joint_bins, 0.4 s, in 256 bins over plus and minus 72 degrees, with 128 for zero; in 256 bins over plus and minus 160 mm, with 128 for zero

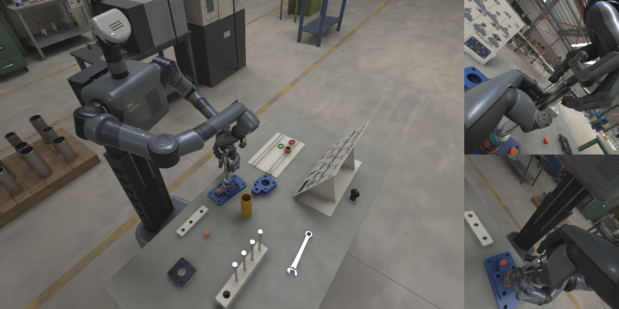R joints 81 17 -75 78 117 -101 -112, 438 73 1021, 0 0 -100, -98 -17 1, 37, tips 16 20 124, 26 74 124, 6 74 124, -13 40 67. L joints -12 42 -23 114 132 -22 -13, 438 63 961, 4 -100 -4, -100 -4 1, 28, tips 17 -25 124, 26 -69 125, 6 -69 125, -13 -40 67. Torso joints 758. Base. Camera 863 -628 1839, -35 62 -70, 90 44 -6

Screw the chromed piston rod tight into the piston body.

128 127 128 127 128 128 128 100 128 128 128 128 128 128 128 128 128 128 128 128 128 128 129 128 128 127 128 74 128 128 128 128 128 128 128 128 128 128 128 128 128 128 128 128
